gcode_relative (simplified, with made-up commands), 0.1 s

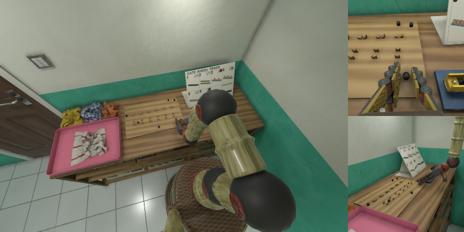R 516 11 39, 79 2 -62, 3 -100 -1, 23. Base. Camera 41 175 931, 50 -13 -85, -25 -97 0

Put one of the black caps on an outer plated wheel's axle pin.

G91 G1 X0.9 Y-0.2 Z1.0 A0.0 B0.0 C0.0 S11.1
